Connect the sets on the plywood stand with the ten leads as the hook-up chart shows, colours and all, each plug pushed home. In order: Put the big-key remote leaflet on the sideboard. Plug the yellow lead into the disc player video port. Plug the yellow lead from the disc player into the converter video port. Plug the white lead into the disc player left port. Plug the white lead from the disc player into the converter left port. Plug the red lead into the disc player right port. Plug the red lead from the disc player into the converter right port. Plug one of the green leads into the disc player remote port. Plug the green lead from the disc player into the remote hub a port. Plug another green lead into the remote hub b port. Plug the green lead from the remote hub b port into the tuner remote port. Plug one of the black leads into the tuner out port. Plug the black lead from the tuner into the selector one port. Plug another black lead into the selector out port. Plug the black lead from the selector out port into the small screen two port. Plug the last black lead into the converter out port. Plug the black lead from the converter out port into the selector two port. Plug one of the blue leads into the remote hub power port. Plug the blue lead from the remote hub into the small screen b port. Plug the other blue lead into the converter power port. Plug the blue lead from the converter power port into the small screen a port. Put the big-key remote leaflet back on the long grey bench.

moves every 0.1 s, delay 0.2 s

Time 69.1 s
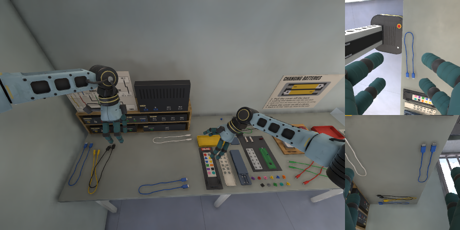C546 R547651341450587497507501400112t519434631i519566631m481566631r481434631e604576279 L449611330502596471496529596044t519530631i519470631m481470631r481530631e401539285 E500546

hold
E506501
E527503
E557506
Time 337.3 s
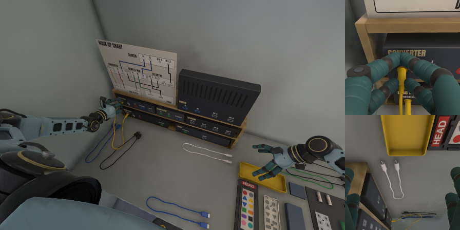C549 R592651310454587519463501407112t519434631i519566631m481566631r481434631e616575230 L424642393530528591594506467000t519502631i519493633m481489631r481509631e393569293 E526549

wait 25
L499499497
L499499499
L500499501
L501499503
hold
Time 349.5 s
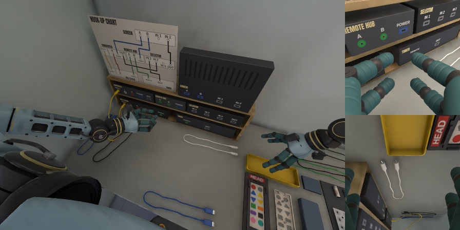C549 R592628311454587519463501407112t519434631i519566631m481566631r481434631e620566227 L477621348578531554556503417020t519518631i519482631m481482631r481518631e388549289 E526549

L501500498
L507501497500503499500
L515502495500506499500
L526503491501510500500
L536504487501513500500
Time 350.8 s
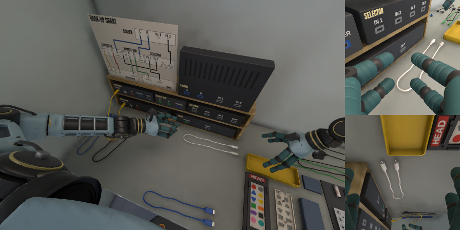C549 R592628311454587519463501407112t519434631i519566631m481566631r481434631e620566227 L503626341592530527527502404020t519518631i519482631m481482631r481518631e395569297 E526549

L546511488501518501500e544499538
L546511489500517501500e548497537
L546512489500514501500e550498533
L547512489500512501500e551499529
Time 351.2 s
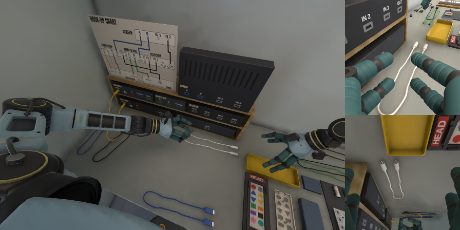C549 R592628311454587519463501407112t519434631i519566631m481566631r481434631e620566227 L518630337595529508508503400020t519518631i519482631m481482631r481518631e406571308 E526549

L546513489501510501500e552500525
L545514488501510501500e554500521
L544515488501509501500e556499517
L544515487500509501500e557502512
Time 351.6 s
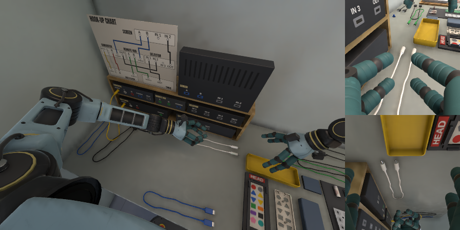C549 R592628310454587519463501407112t519434631i519566631m481566631r481434631e620566227 L533633333595530494493502400020t519518631i519482631m481482631r481518631e422571318 E526549

L545515487500509500500e557506507
L546516487500509500500
L547516487501509500500
L545516488501509501500
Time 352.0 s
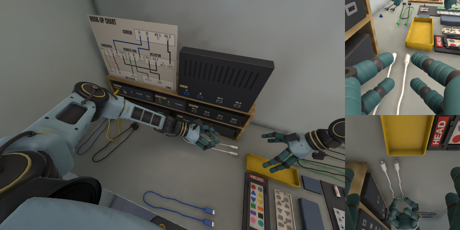C549 R592628310454587519463501407112t519434631i519566631m481566631r481434631e619566226 L547639329594530484482503402020t519518631i519482631m481482631r481518631e440572323 E526549

L538514490501507501500
L529510492500505500500
L518506494500503500500
hold
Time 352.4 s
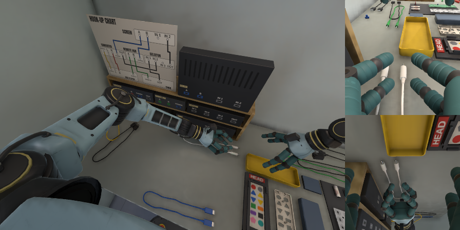C549 R592628310454587519463501407112t519434631i519566631m481566631r481434631e619566226 L561644326592530474472503404020t519518631i519482631m481482631r481518631e458575321 E526549

L502501499
hold
hold
hold
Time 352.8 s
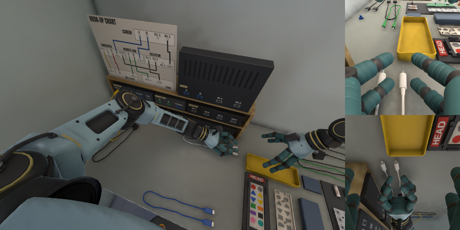C549 R592628310454587519463501407112t519434631i519566631m481566631r481434631e619566226 L566646325591530472469503405020t519518631i519482631m481482631r481518631e464577320 E526549

hold
hold
L498499500
L497499500
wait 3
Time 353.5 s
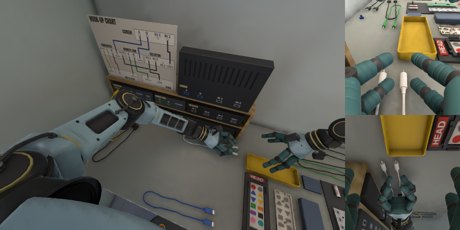C549 R592628310454587519463501407112t519434631i519566631m481566631r481434631e619566226 L566646325591530472470503405020t519518631i519482631m481482631r481518631e463577320 E526549

hold
L499500499
L500501498
L501502497
L502503497
L503504497
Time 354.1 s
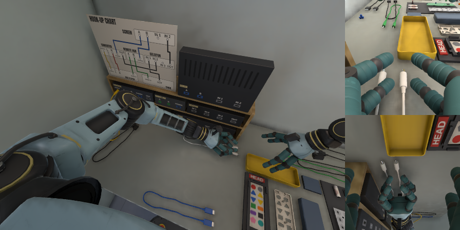C549 R592628310454587519463501407112t519434631i519566631m481566631r481434631e619566226 L566646325591530472469503405020t519518631i519482631m481482631r481518631e463577320 E526549

L503505497
L503506496t500499500r500499500
L503506497500500501500t500499500i500501500
L503506497t500499500
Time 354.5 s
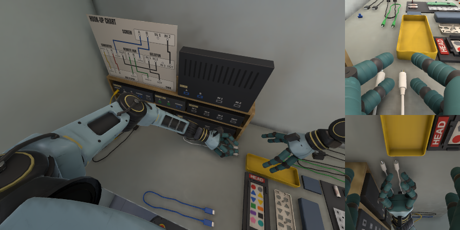C549 R592628310454587519463501407112t519434631i519566631m481566631r481434631e619566226 L567648324591530472469503405020t519518631i519482631m481482631r481518631e465579319 E526549

L502506498t500501500
L501506498t500501500
L500505498
L499505499
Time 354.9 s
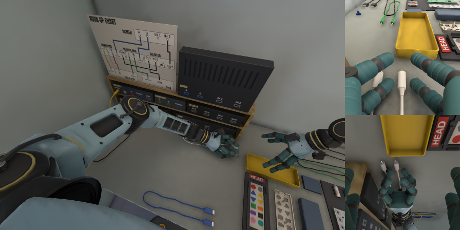C549 R592628310454587519463501407112t519434631i519566631m481566631r481434631e619566226 L568650323591531471469502405019t519518631i519482631m481482631r481517631e467581317 E526549

L499504499
hold
hold
hold
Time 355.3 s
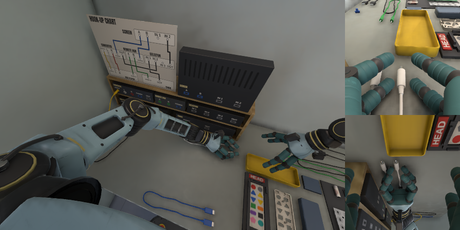C549 R592628310454587519463501407112t519434631i519566631m481566631r481434631e619566226 L569652323591531472469502405019t519518631i519482631m481482631r481517631e468582316 E526549

hold
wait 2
L500500500t500499500
Lt500495500i500504500m500504500r500496500
hold
